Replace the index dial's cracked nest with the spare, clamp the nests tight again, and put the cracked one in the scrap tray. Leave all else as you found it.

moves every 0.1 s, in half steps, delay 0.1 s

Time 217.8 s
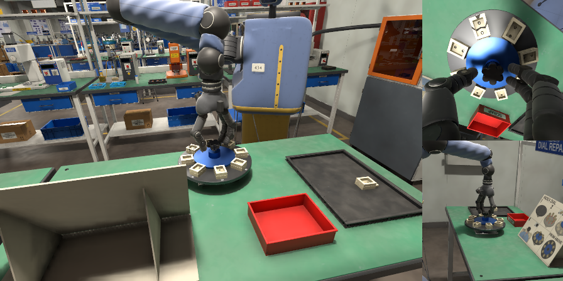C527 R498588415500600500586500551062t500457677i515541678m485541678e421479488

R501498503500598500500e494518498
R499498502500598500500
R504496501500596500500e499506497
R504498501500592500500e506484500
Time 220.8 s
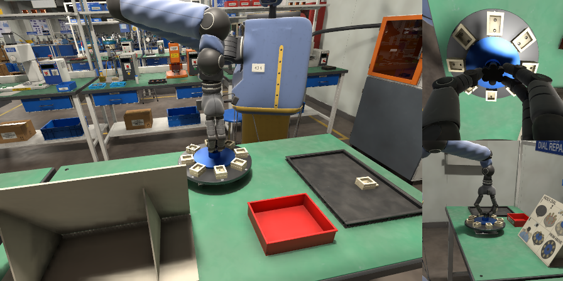C527 R498589415500600500517500401036t500471676i515529678m485529678e421479488

R504494501500436500500
R504494501500434500500
R503494503500434500500
R503494503500432500500
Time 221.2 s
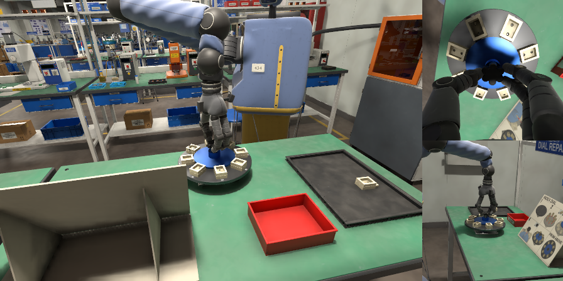C527 R498589415500600500555500417036t500471676i515529678m485529678e422478488

R503494503500432500500
R503494503500432500500
R503494503500432500500
R503494503500434500500
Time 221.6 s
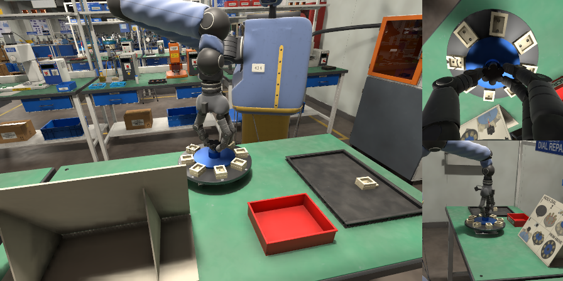C527 R498589415501600500588500453036t500471676i515529678m485529678e422477488

R503494503499434502500
R503492503499432502500
R503492503500432500500
R503492503500434500500
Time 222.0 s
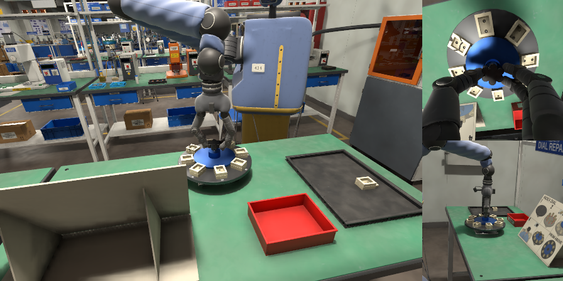C527 R498589415500600500600500500036t500471676i515529678m485529678e423476488

R503492503500434500500
R503492503500432500500
R501492503500432500500
R501494503500434500500
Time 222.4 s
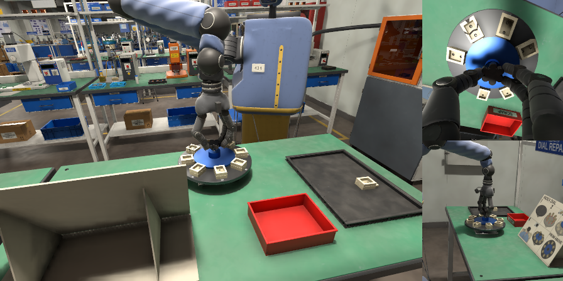C527 R498589415500600500588499547036t500471676i515529678m485529678e423475489

R503494503500434500500
R501492503499432502500
R501492503499432502500
R501494503500434500500
